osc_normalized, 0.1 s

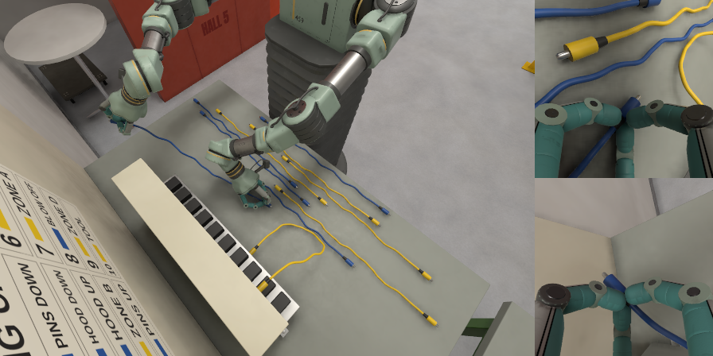R 728 -200 246, 43 -51 -74, -48 57 -67, 3, tips 0 -7 129, 10 4 133, -10 4 133. L 541 220 9, -12 66 -75, -13 73 67, 7, tips 0 12 132, 12 -5 133, -10 -4 133. Base. Camera 761 496 839, -31 -36 -88, -71 70 -3

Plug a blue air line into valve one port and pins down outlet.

[0.000, 0.000, 0.000, 0.000, 0.000, 0.000, 1.00, 0.000, 0.000, 0.000, 0.000, 0.000, 0.000, 0.000, 0.000, 0.000, 0.002, -0.011, 0.073, 0.000, 0.000, 0.000, 1.00, 0.000, 0.000, 0.000, 0.000, 0.000, 0.000, 0.000, 0.000, 0.000, 0.000, 0.000, 0.000]
